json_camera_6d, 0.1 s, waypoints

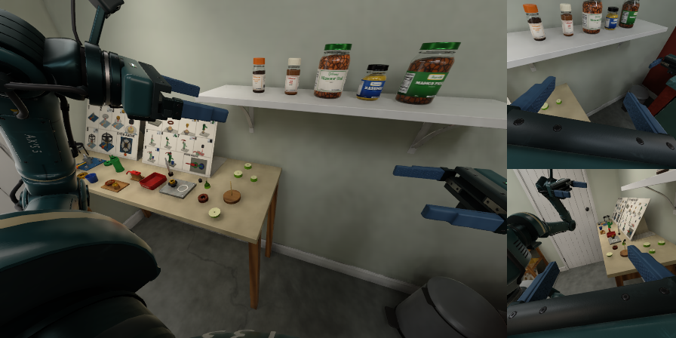R 283 34 295, -95 -11 29, 31 -49 81, 110. L -88 -122 304, 74 -5 67, 56 59 -58, 110. Base. Camera 1276, 0 -82 -57
{"right": {"position": [0.283, 0.034, 0.295], "rotation": [-0.055, -0.864, -0.501, 0.309, -0.492, 0.814], "gripper": 0.110}, "left": {"position": [-0.088, -0.122, 0.304], "rotation": [0.366, -0.805, -0.467, 0.564, 0.591, -0.577], "gripper": 0.110}, "base": [0.000, 0.000, 0.000]}

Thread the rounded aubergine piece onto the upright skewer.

{"right": {"position": [0.282, 0.034, 0.294], "rotation": [-0.056, -0.863, -0.502, 0.311, -0.493, 0.813], "gripper": 0.110}, "left": {"position": [-0.089, -0.122, 0.303], "rotation": [0.366, -0.805, -0.468, 0.564, 0.592, -0.576], "gripper": 0.110}, "base": [-0.002, 0.000, 0.000]}
